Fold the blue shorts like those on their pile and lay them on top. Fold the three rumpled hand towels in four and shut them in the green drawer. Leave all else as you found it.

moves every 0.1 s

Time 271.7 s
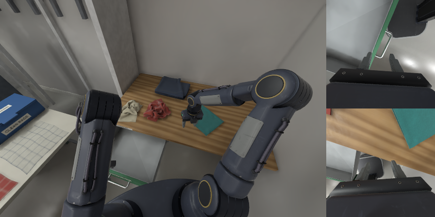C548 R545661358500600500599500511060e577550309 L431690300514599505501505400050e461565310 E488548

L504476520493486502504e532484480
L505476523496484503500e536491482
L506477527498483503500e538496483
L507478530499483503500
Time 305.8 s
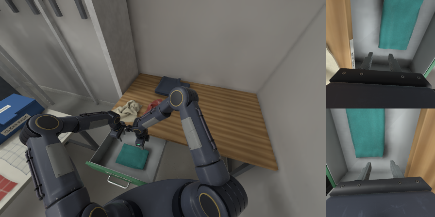C548 R473697346499600500519500598047e525583337 L432698361500600500476500403044e402591308 E488548

R505459498500489500488 L500459502500493500500
R505459498500488500500 L500459502500493500500
R506461498500488500500 L499460501500493500495
R506460498500488499500e520483494 L499459502500493500500e500481489
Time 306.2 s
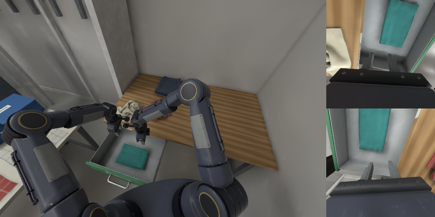C548 R475680346499600501501499600042e533572334 L431681362500600501486501401039e402580303 E488548

R504461497500489499496 L499459502500493500500e500484490
R503467498500491500500 L499467502499494500500
R503476499500493500500 L500476501499496500500
R502487499 L501487501500498500500
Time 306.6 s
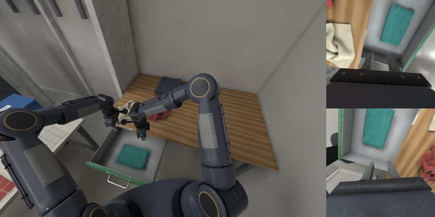C548 R476668345500600501489499599038e539566331 L431669363500600500494500400039e403574299 E488548

L501495500500499500503
hold
hold
hold
L500499499501500500503
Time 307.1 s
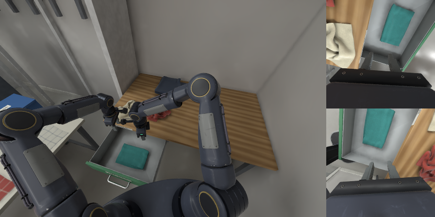C548 R476668345500600501489499599038e539566330 L431668363500600500494500400042e403573299 E488548

L500499499501500500496
hold
hold
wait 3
R502499499
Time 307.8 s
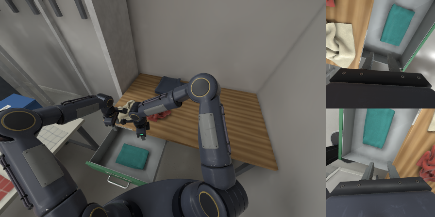C548 R476668345500600501489499599038e539566330 L431668363500600500494500400038e403573299 E488548

hold
hold
hold
B502501497
B509503487
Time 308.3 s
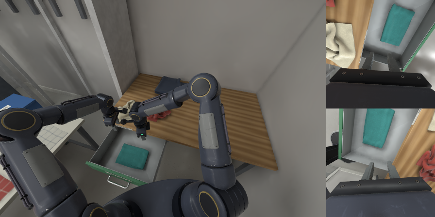C548 R476668345500600501489499599038e539566331 L431668363500600501494501400038e402573299 E488548

B519506472
R500501502 B529510457
B537512445
B544514435
